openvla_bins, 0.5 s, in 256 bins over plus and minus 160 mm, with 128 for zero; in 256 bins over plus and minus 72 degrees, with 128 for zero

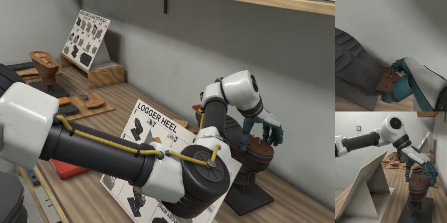R 254 92 880, -3 90 44, 87 -19 45, 75, tips 15 3 125, 21 93 126, 4 93 125, -12 100 122, -27 99 105. Base. Camera 658, 4 -90 -44

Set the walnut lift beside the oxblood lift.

128 128 128 128 128 128 139 127 134 127 128 124 128 128 122 127 128 130 128 127 132 126 128 128 128
